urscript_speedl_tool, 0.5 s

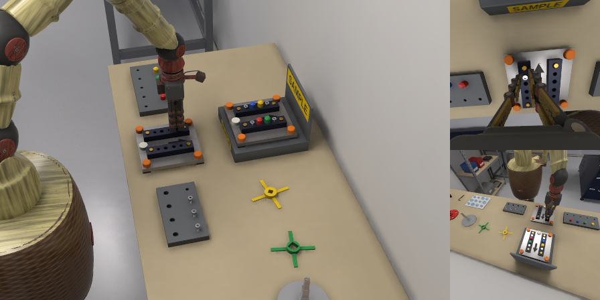R -147 1234 1398, 0 100 0, 19 0 -98, 18. Base. Camera 1298, 0 69 72, 100 0 0

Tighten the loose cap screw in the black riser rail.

speedl(in_tool([0.000, 0.000, 0.001, 0.00, 0.00, -0.70]), a=5)
rq_move(254)
set_base([0.000, 0.000, 0.000])
